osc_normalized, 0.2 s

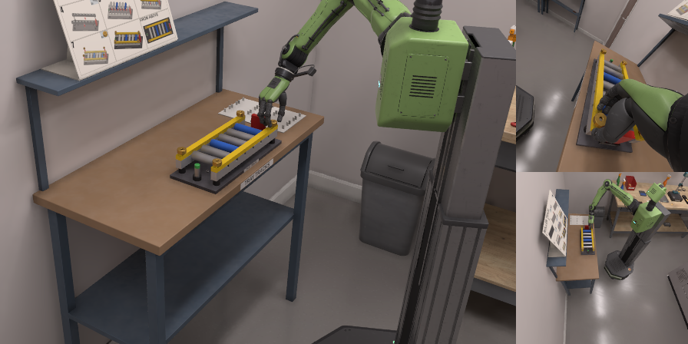R 405 -392 89, -5 4 -100, 65 76 0, 38, tips 15 20 124, 24 73 125, 6 73 125, -10 40 66. Base. Camera 319 1519 964, 6 -87 -49, -99 -9 5

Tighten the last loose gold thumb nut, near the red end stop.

[-0.003, 0.003, 0.002, -0.077, -0.042, 0.312, 0.21, 0.000, 0.000, 0.000, 0.000, 0.000, 0.000, 0.000, 0.000, 0.000, 0.000, 0.000, 0.000, 0.000, 0.000, 0.000]
